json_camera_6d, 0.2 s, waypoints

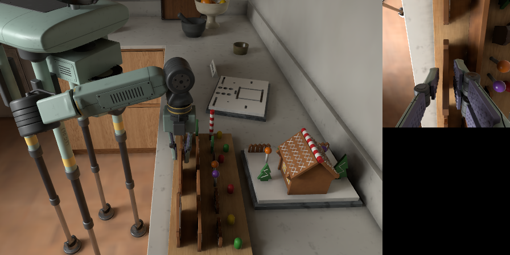R -30 74 875, 0 81 59, 100 0 0, 21. Base. Camera 682, 0 -81 -59
{"arm": {"position": [-0.030, 0.074, 0.875], "rotation": [-0.001, -0.588, 0.809, 1.000, -0.001, 0.001], "gripper": 0.021}, "base": [0.000, 0.000, 0.000]}

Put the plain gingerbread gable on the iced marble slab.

{"arm": {"position": [-0.030, 0.074, 0.875], "rotation": [-0.001, -0.588, 0.809, 1.000, -0.001, 0.001], "gripper": 0.007}, "base": [0.000, 0.000, 0.000]}
